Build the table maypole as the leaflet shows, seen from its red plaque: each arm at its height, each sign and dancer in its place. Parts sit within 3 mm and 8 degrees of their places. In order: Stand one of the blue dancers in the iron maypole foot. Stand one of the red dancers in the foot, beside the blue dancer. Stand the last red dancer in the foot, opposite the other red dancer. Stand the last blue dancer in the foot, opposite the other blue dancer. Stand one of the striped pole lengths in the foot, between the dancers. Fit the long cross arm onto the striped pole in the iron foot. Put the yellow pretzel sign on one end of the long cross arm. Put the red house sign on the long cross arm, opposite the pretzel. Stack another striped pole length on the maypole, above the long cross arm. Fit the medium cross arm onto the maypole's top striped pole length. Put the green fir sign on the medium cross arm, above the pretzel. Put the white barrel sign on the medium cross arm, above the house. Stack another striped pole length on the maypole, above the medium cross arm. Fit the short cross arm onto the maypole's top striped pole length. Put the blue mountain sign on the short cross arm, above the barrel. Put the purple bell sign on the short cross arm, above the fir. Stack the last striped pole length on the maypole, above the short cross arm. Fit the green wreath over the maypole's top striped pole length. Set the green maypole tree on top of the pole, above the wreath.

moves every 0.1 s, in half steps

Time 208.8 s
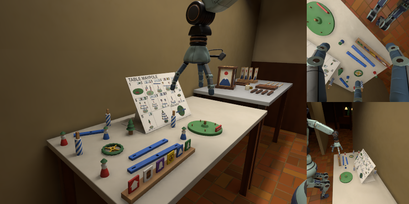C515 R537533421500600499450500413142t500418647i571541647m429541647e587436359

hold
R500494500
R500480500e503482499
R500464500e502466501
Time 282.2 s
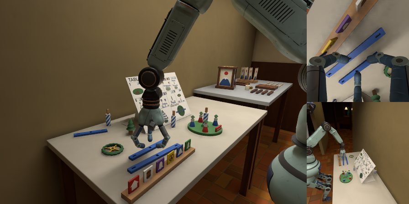C515 R497585404500600500408500540046t500469632i527515633m473515632e543449390

R516524502500440500500
R516526502500438500500
R514528502500440500500
R514536502500442500500
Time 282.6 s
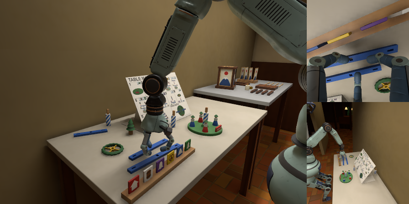C515 R501591404500600500400500496046t500469632i527515633m473515632e541452391

R514542502502448501500
R510546501502466501500
R502542501500488500500
R500526500
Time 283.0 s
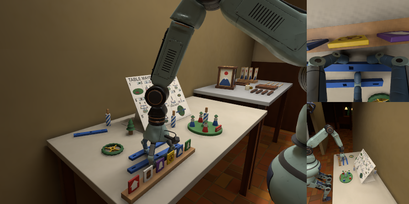C515 R502600404500600500403500475045t500469632i527515632m474515632e537458394

R500508500500500500500
hold
Rm499501501
Rt500503501i497498501m504499501
hold
Rm504498501
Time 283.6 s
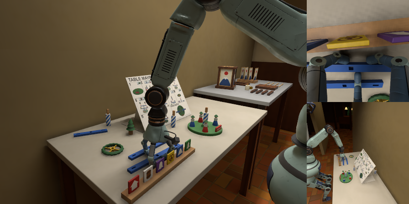C515 R502600404500600500403500474041t500471632i525514632m476514632e537458394

Rt500505501i496498501m504498501
Rm504497500
Rt500504500i496498500m504497500
Rt500503500i496498500m504497500
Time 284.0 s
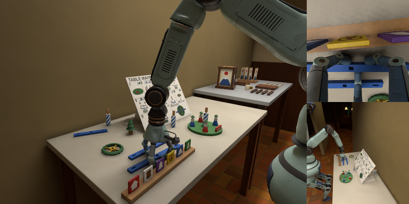C515 R502600404500600500403500474032t500476632i521512632m480512632e537458394

Rt500500501m499500500
Rt500498500i496498500
hold
Rt500501500i499500500m502499500
Rt500503499i497499498m505498498
Rt500504499i496498498m507497498
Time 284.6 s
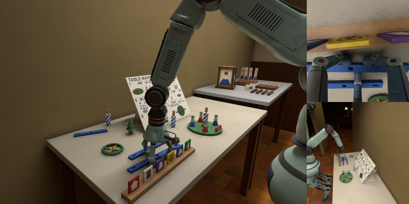C515 R502600404500600500403500474031t500476632i519510632m479512632e536458394

R502496501
R503486503t500503499i496498498m506497498
R503472505
R508460508
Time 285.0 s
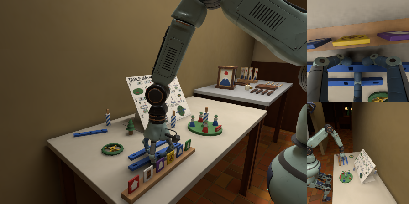C515 R503597405500600500403500475028t500478632i518508631m480511632e538456393

R526446527i496500499
R543438548i496501499
R556440562500498500500
R561446568
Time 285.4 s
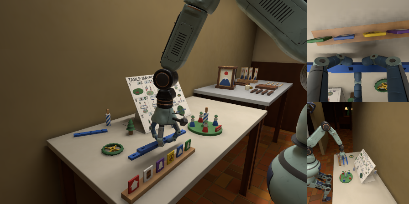C515 R511585414499600500403499474028t500478631i518508631m480511632e549446395

R562452570
R562456570
R562456570501498498500
R564456572m506496497
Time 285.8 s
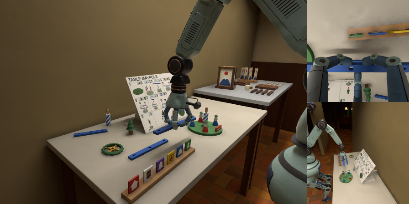C515 R525575429499600500404499473028t500478631i518508631m480511632e561439398

R562458570
R564460572
R564464572501498498500
R566468573i496501499m506497497
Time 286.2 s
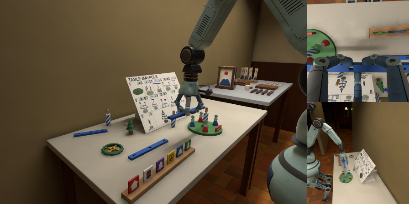C515 R538566445499600500404499472028t500478631i518508631m480511632e571435401

R568478573
R571486578502498499500
R570494580
R569498578
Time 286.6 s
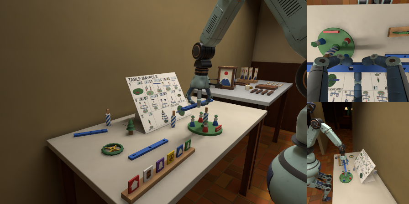C515 R553563461499600500404499471028t500478631i518509631m480511632e577436406

R567504575
R560512565501498498500
R540524544
R519530522
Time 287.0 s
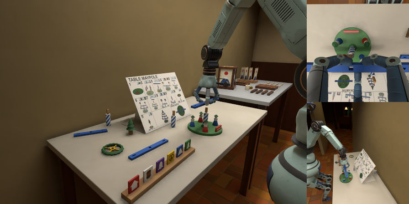C515 R566565475499600500405499470028t500478631i518509631m480511632e580441415

R506522508
R501508502
hold
Ri495502498
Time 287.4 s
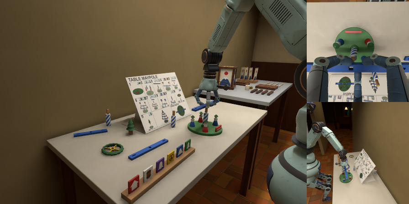C515 R567568476500600500405500470028t500478631i518509631m480511632e580443417

hold
R501504498503502497500
R501508498503502495500
R498510499i497499498
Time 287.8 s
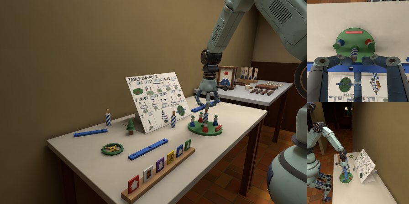C515 R567569476502600502404503471028t500478631i518509631m480512632e580443417

R498510499
R500510500
R500512500
R500512500
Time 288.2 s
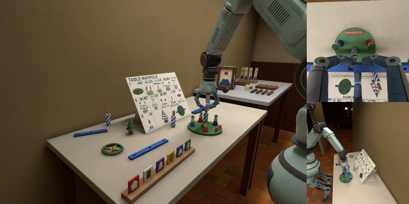C515 R567572476502600502404503471027t500478631i518508631m480511632e579444418

R500512500i496501499
R500512500
R500510500
R500510500
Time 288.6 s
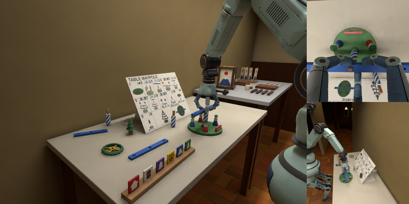C515 R567574476502600502404503471027t500478631i518508631m480511632e579445420

R501512498
R500512500
R500510500
R500508500
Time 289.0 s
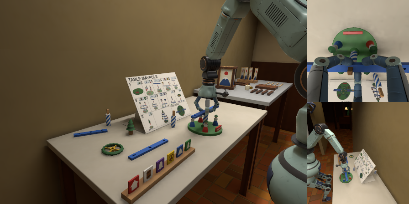C515 R567577476502600502404503471027t500478631i518508631m480511632e578446421

R500506500
R500504500
R500504500
hold
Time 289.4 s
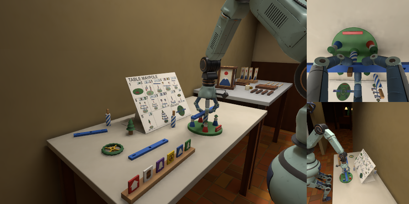C515 R567577476502600502404503471027t500478631i518508631m480512632e578447421

hold
R500500500
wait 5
R498500501500502500500
hold
